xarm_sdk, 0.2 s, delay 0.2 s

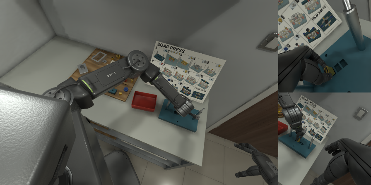R 542 -189 250, -10 26 -96, 72 68 12, 81, tips 13 -10 103, 18 89 104, 3 90 105, -11 90 102, -24 88 86. L 581 109 48, -7 -7 -99, -77 -62 11, 5, tips 13 -28 105, 13 -54 105, 5 -38 53, -9 -36 47, -18 -35 43. Base. Camera 187 -57 753, 29 47 -83, 88 -47 4
right.set_servo_cartesian([541.9, -189.1, 249.8, 173.1, -14.8, 135.4])
right.set_gripper_position(850)
right.move_thumb(12.6, -10.3, 103.3)
right.move_index(17.7, 89.0, 104.3)
right.move_middle(3.3, 89.5, 105.3)
right.move_ring(-10.5, 89.9, 102.2)
right.move_little(-23.6, 87.9, 85.7)
left.set_servo_cartesian([580.6, 109.0, 47.9, 174.0, -0.6, -51.0])
left.set_gripper_position(49)
left.move_thumb(12.7, -28.4, 104.7)
left.move_index(12.8, -53.7, 105.0)
left.move_middle(5.5, -37.6, 53.1)
left.move_ring(-8.6, -35.6, 47.3)
left.move_little(-18.2, -34.7, 42.7)
base.move(0.0, 0.0, 0.0)

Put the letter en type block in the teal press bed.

right.set_servo_cartesian([542.0, -189.2, 249.9, 173.1, -14.8, 135.3])
right.move_thumb(12.5, -10.3, 103.3)
left.set_servo_cartesian([581.6, 111.0, 42.4, 174.5, -0.1, -50.9])
left.set_gripper_position(0)
left.move_thumb(14.2, -42.7, 100.2)
left.move_index(15.2, -38.9, 100.1)
left.move_middle(5.5, -37.7, 53.1)
left.move_ring(-8.7, -35.8, 47.3)
left.move_little(-17.7, -34.2, 43.0)
base.move(0.0, 0.1, 0.0)
